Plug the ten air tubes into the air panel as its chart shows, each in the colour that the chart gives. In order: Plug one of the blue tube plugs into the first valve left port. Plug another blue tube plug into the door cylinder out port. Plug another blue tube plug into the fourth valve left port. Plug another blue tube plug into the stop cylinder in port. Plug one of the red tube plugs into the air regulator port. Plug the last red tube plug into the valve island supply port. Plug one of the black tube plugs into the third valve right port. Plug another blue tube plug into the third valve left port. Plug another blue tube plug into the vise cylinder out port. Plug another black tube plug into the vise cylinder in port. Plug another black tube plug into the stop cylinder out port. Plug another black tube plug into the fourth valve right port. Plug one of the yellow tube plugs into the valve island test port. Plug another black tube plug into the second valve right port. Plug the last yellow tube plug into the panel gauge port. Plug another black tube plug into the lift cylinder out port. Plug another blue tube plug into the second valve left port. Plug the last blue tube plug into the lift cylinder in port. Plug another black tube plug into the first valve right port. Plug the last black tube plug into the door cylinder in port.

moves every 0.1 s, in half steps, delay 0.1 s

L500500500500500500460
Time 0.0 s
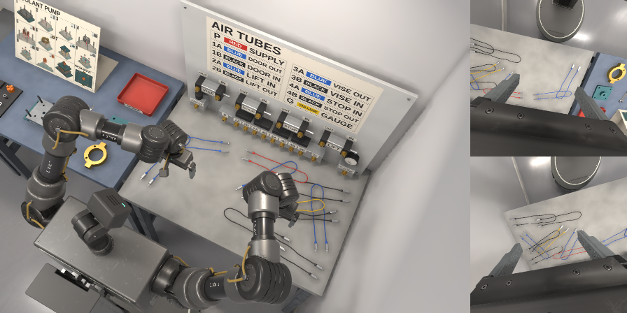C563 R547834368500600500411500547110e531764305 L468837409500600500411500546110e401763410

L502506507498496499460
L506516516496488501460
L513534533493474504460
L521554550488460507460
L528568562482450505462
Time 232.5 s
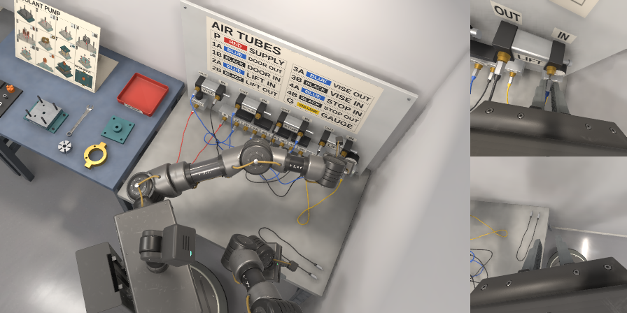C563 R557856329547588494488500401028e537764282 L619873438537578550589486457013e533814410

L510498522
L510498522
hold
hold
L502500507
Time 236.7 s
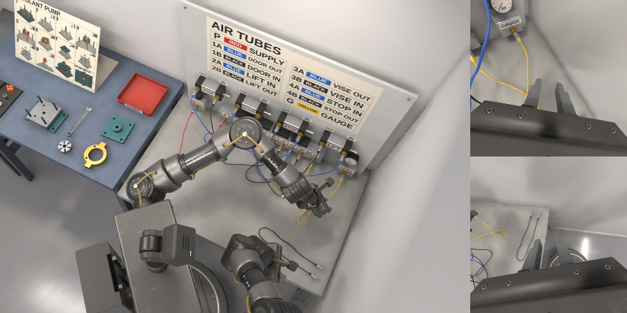C563 R557856329547588494488500401028e537763282 L604889392558581508523493403029e525807427

L479556406503558503500
L478554404503560503500
L478554404505560504500e517530484
L478554406506558502500e519530477
L476552410504556501500e520532475
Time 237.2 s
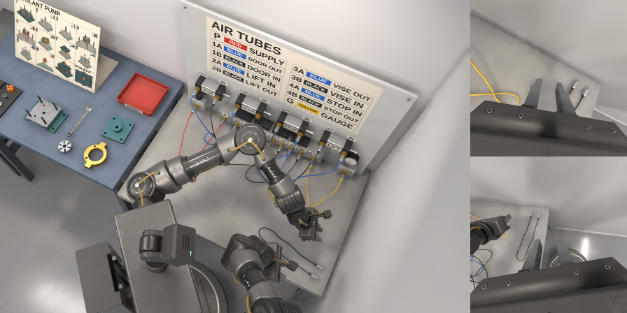C563 R557856329547588494488500401028e537764282 L598904367553583482470498404029e529816424

L478548419504552501500
L483536439502540501500
L489524459502526501500
L494510479500512500500
hold
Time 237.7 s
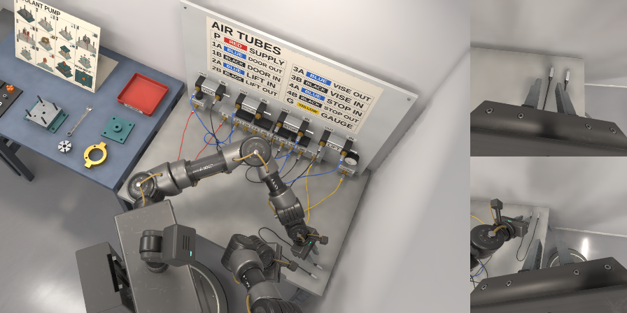C563 R557856329547588494488500401028e537764282 L594912353544584469443500418029e533821419

hold
hold
L513510491
L526522483
L536536477
L536540477500498500500
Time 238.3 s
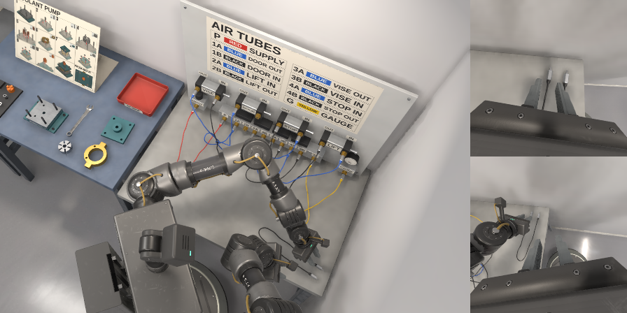C563 R557856329547588494488500401028e537764282 L597915350544584469443500418029e535826415

L523536484
L506524493
L498514499
L499504502501500498472
hold
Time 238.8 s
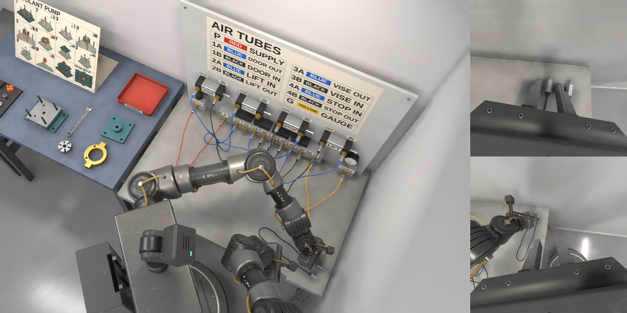C563 R557856329547588494488500401028e537764282 L601922347545584469443500418029e537831411

hold
hold
L498498499
L495490503
L489480509500498500500
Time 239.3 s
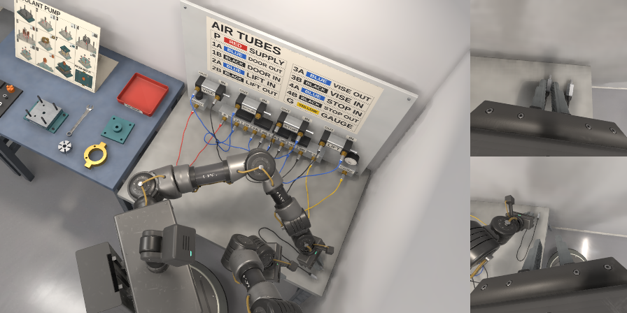C563 R557856329547588494488500401028e537764282 L601922348545584469443500418013e536831412

L471462527500496500500
L453450547499494502500
L437442567499488502500e463436568
L424442580500482500500e453430574
L417448590500474500500
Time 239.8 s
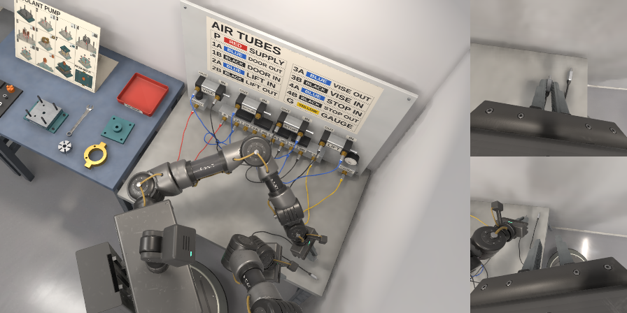C563 R557856329547588494488500401028e537764282 L590910359547584472449500414013e529817426

L414454594501470502500
L418460595501466502500
L419462597501464502500e444444550
L424462595500462500500e442442541
L424460595500462500500e437442538
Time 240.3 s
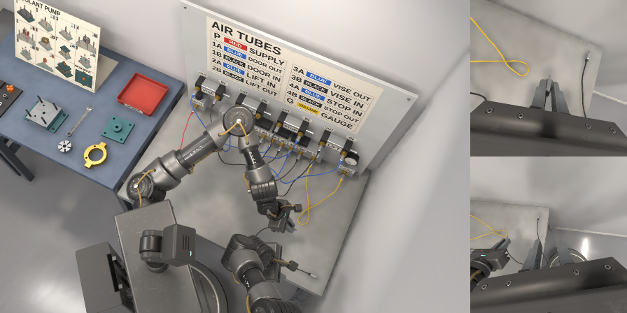C563 R557856329547588494488500401028e537764282 L569899383553584487476500403013e514803442

L420460595501462502500e434444535
L417458597501462502500e428444533
L420468602500460506500e425452534
L426478610499456510500e425480549
L433484614497452516500e425498555
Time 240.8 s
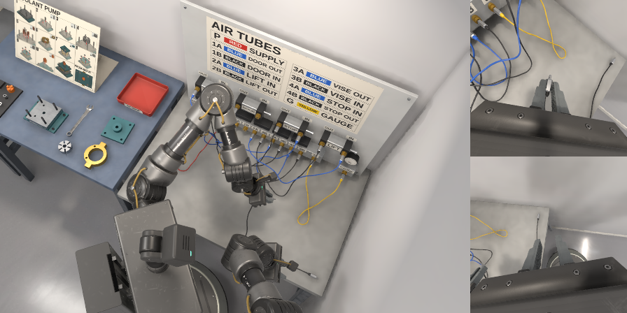C563 R557856329547588494488500401028e537764282 L549889409553585505510499401013e495792453

L438488619496448520500e423516563
L440488620494446521500e420520560
L440490618492444521500e418518553
L445494617493446517500e425516543
L452504613497446512500e439520536
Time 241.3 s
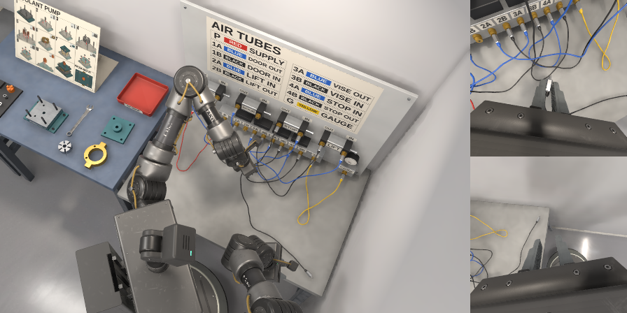C563 R557856329547588494488500401028e537764282 L533886439532593519554499416013e473796468

L462526610506448502500e467528528
L471550606516450494500e496536520
L481568601526454489500e528542512
L488572592529460488500e546546505
L498564577523472492500e542542506
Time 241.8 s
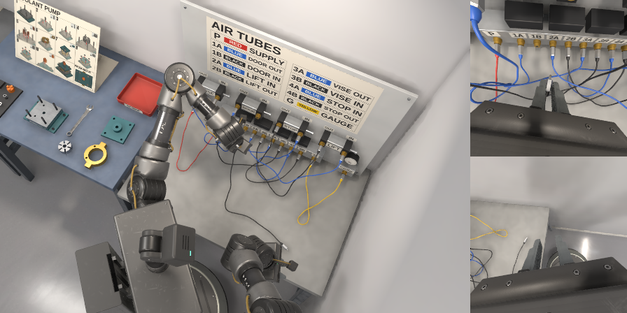C563 R557856329547588494488500401028e537764281 L525897466522589541584503446013e473806473

L505554562514484496500e527540508
L509536542507492498500
L505520526
L502510513
hold
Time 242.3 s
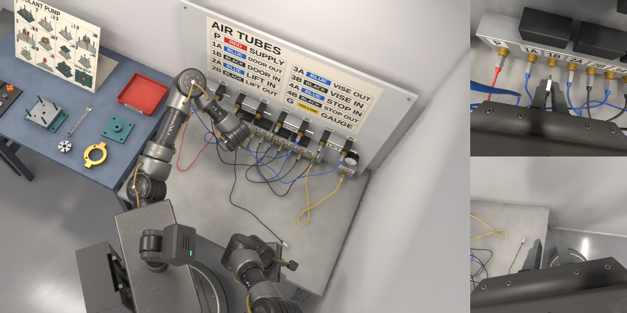C563 R557856329547588494488500401028e537764282 L526907479520584551590505456013e476813475

hold
hold
L503498505
L505498510
L508498517
L509498519
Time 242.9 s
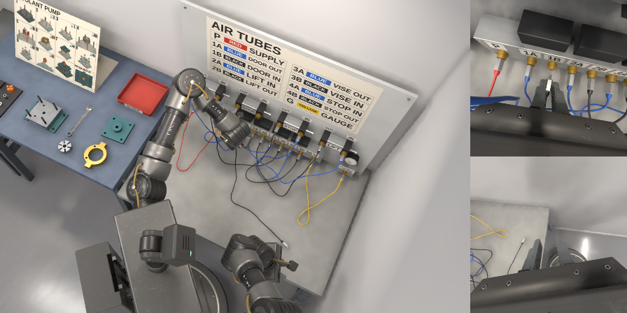C563 R557856329547588494488500401028e537764282 L527907480520584551590505456013e475813476

L510498522
L511500520e489514509
L511500520e488522511
L509500519e491518508
L508498515
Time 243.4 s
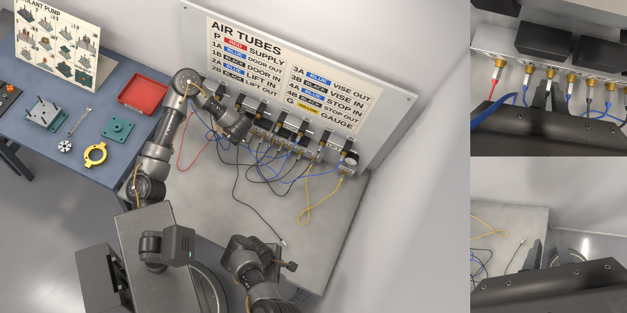C563 R556856329547588494488500401028e537764282 L529907484519585550590505456013e473816478

hold
L502498507
L500498500
hold
L500498500
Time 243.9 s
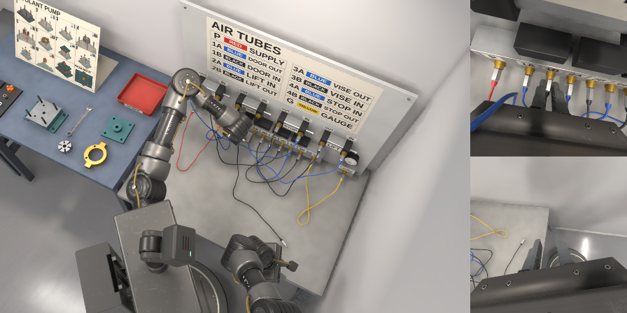C563 R557856329547588494488500401028e537764282 L529907484520584550590505456013e473816478

hold
hold
L500498500502500499516
hold
L500498500500500500500
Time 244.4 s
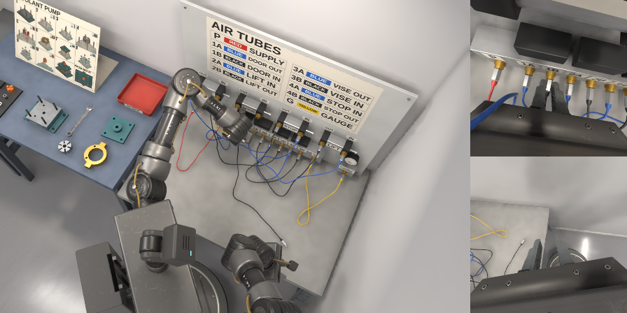C563 R557856329547588494488500401028e537764282 L529907484520584551590505457021e473816478

hold
L499498498
L496492493
L494482484498502499500
L490462470490502493500
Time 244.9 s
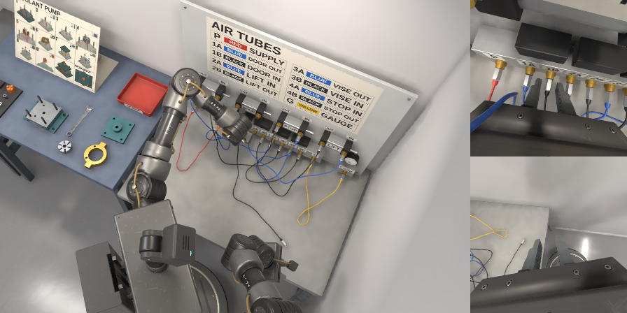C563 R557856329547588494488500401028e537764282 L528906483520584551590505456029e472815478

L486444456481504488500
L481426442470510487500
L482416434465518490500
L488418426464526494500
L499432416463534498500e437492502
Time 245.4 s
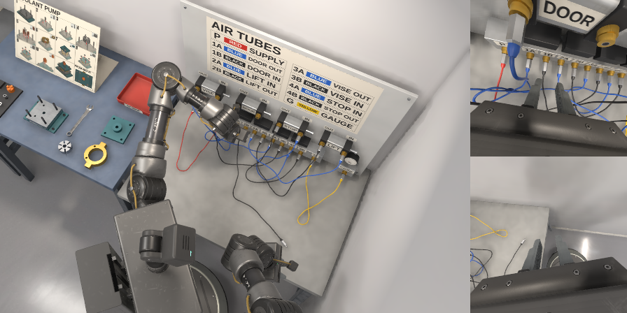C563 R557856329547588494488500401028e537764282 L524889470532590529585486449029e451812481

L519464408465546504500
L534492399470554510500
L545516396475560514500
L549528398481562515500e584482483
L548532401488564511500e595482476
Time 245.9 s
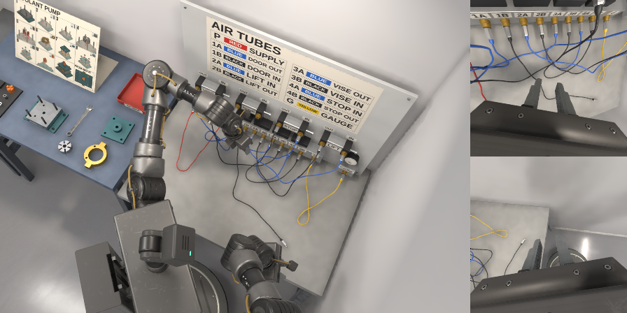C563 R557856329547588494488500401028e537764282 L531884445529595490557475422029e459809478

L543530409493564508500e595488474
L539526418494564505500e587494473
L536526427498564501500e582496470
L535524431501562498500e582496463
L535522429503562497500e584494456
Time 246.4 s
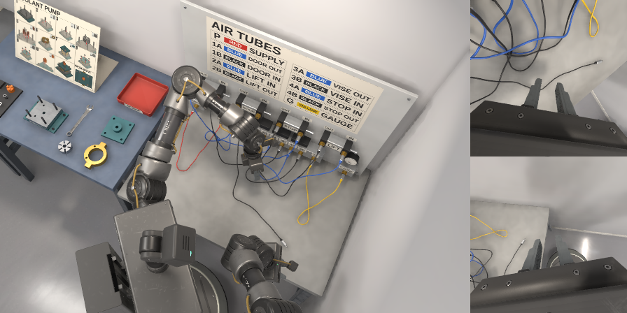C563 R557856329547588494488500401028e537764282 L541892424512596475508474404029e482807470

L536520427506560495500e584492449
L536522427509560492500e581494444
L536526425508558488500e575500445
L537534423507554483500e570506446
L539540416502548478500
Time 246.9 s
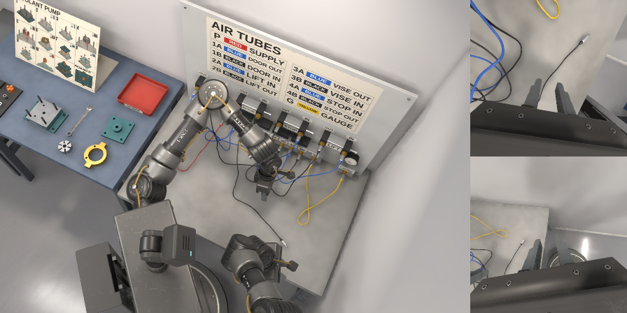C563 R557856329547588494488500401028e537764282 L550898404505597476455481413029e503806456

L543546409500544473500
L545550405494540471500
L543550409492538471500
L533538430493528473500
L522524454494518477500e518524487
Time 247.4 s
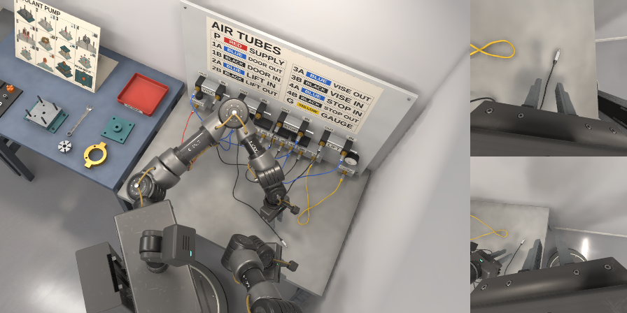C563 R557856329547588494488500401028e537764282 L561911381518594470423494437029e517817446

L511510478496508486500e508512494
L504502493500502494500
L500498500
hold
L500502500
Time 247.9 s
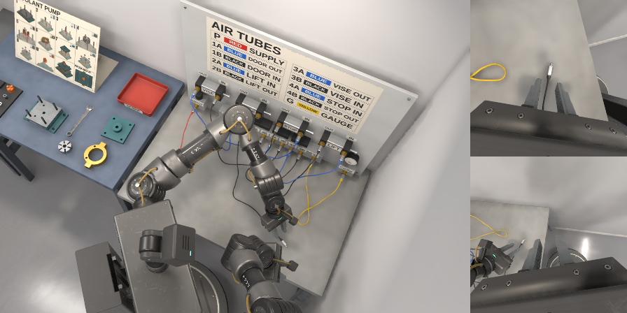C563 R557856329547588494488500401028e537764282 L563912377524592468419500441029e518818445

L507512490500502500500
L515522477500504500500
L520534468500504500500
L522540469500504500500
L514536479
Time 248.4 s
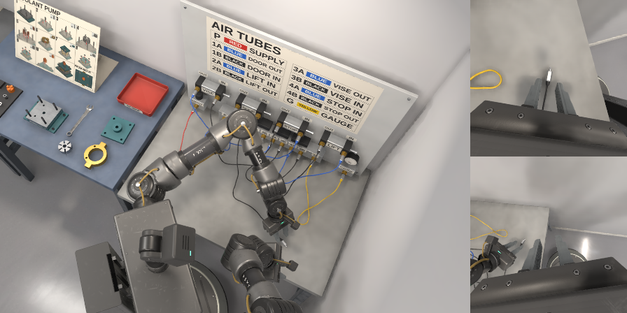C563 R557856329547588494488500401028e537764282 L566918372523592467418500443029e523823440

L507524492
L500512500
L498504499498500499472
hold
L500500500500500500500
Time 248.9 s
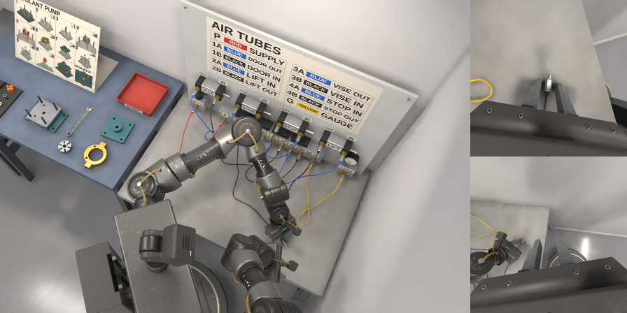C563 R557856329547588494488500401028e537764282 L568922370523591466417500444020e525826439

hold
L499498502
L496490505
L492478512
L481458528500498500500
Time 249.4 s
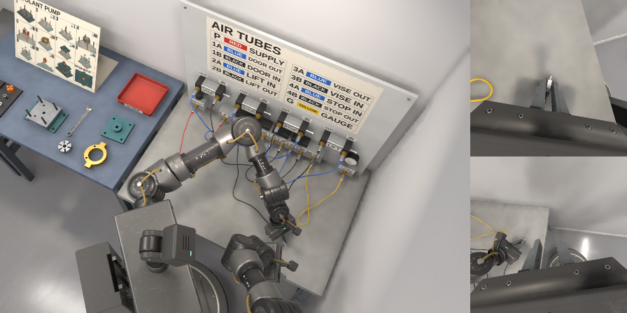C563 R557856329547588494488500401028e537764282 L567921371523591466417500444013e523825440

L473442544500494500500
L467434561499482502500e446448549
L468438572499470504500e439450551
L469446578497456503500e435458552
L470454583497446503500e433464551
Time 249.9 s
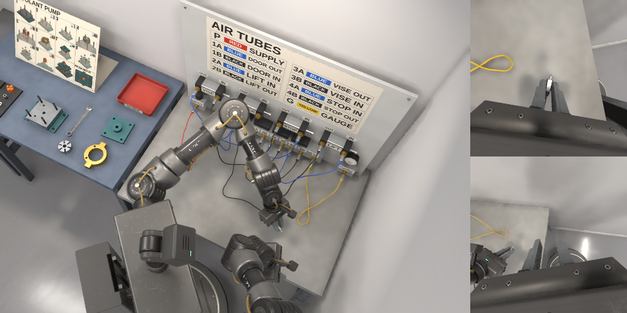C563 R557856329547588494488500401028e537764282 L560906385527591470428499431013e509813454

L473458586497442503500e433468545
L474460588497442503500e432470540
L472462588498440501500e433472537
L470462587498440501500e435472531
L468460587498440501500e434470526
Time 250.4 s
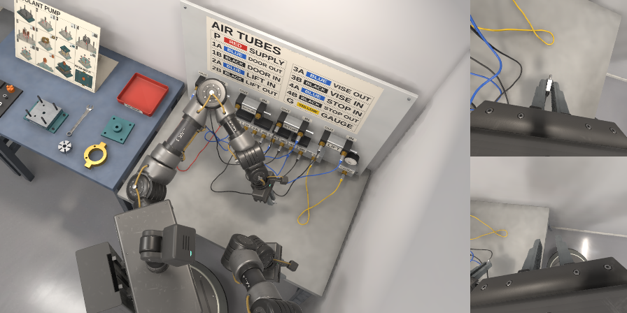C563 R557856329547588494488500401028e537764282 L553896408538591484473495404013e491805465

L469458585498442501500e437474521
L471458585498442501500e438474519
L470458589496440501500e440488520
L467460590496440501500e441500524
L467460590498440499500
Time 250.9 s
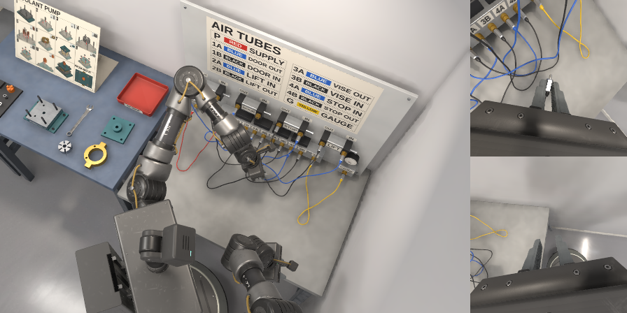C563 R557856329547588494488500401028e537764282 L546886428542591500520491402013e477801470

L472460590498440499500
L474460590498440499500
L474458590499440498500e459480498
L475458591499442498500e464476496
L479464587499446498500e474484497
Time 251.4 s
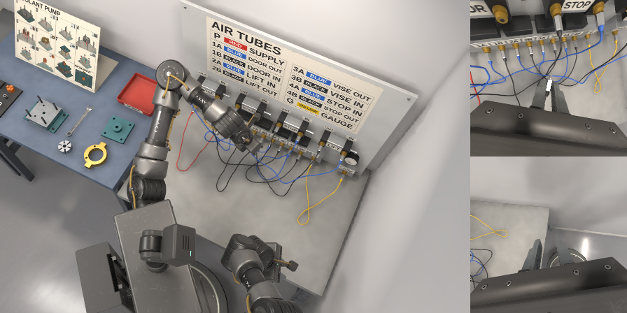C563 R557856329547588494488500401028e537764282 L537874454537591521571487431013e462798473

L484476583499452498500e485496500
L496498572500466500500
L506514556500480500500
L508518536
L506512521
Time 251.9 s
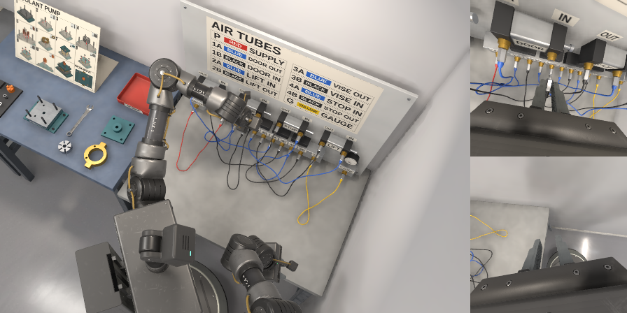C563 R557856329547588494488500401028e537764282 L536872472530591530589485456013e460800474

L504506509
hold
hold
L501500498500498500500
hold
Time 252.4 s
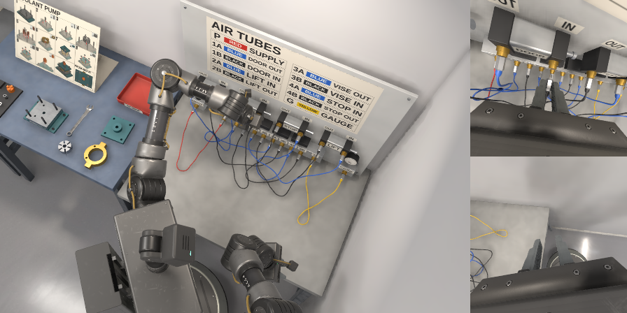C563 R557856329547588494488500401028e537764282 L536874474530590530589485456013e460801475

hold
hold
L501500502
L504500507
L506500514
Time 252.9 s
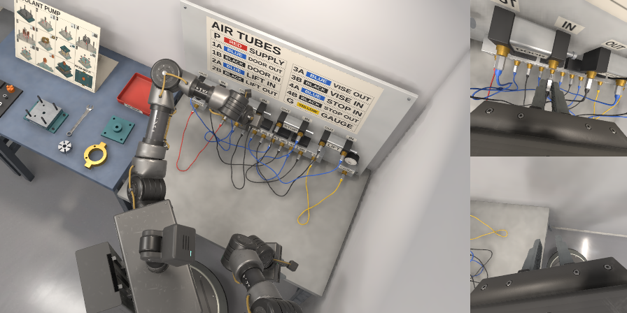C563 R557856329547588494488500401028e537764282 L536874475530590530589485457013e460801475

L509502517
L509502519
L509500519
L509500519
L509500517502500499500
